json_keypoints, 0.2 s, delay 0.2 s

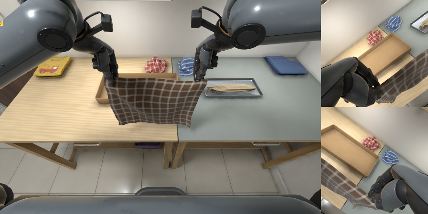R 444 -121 339, -32 8 -94, 95 2 -32, 0, tips 16 49 120, 24 54 124, 6 55 125, -14 43 57. L 445 154 332, -32 -8 -94, -95 3 32, 0, tips 17 -40 123, 24 -57 125, 6 -54 124, -14 -43 57. Base. Head 0 54. Camera 123 0 629, 58 0 -81, 0 -100 0
{"right": {"points": [482.6, -130.6, 452.7, 434.9, -120.8, 342.6, 453.8, -120.4, 336.2], "thumb": [15.6, 49.3, 120.4], "index": [24.1, 53.7, 124.0], "middle": [5.6, 55.0, 124.8], "ring": [-13.6, 43.1, 56.6]}, "left": {"points": [483.5, 163.7, 445.1, 435.3, 154.7, 335.1, 454.2, 154.0, 328.7], "thumb": [17.4, -39.9, 122.8], "index": [24.4, -56.9, 124.6], "middle": [5.6, -54.2, 123.6], "ring": [-13.6, -43.1, 56.5]}, "base": [0.0, 0.0, 0.000], "head": [-0.001, 0.948]}

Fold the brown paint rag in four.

{"right": {"points": [470.9, -130.5, 442.3, 418.7, -120.8, 334.2, 437.3, -120.3, 327.1], "thumb": [21.7, 74.8, 105.4], "index": [23.1, 36.9, 116.0], "middle": [5.6, 38.0, 114.4], "ring": [-13.5, 42.8, 56.5]}, "left": {"points": [472.9, 164.4, 432.9, 420.2, 155.3, 325.0, 438.8, 154.6, 317.8], "thumb": [22.1, -73.3, 105.4], "index": [22.4, -38.0, 115.7], "middle": [5.6, -38.6, 114.7], "ring": [-13.5, -43.2, 56.6]}}
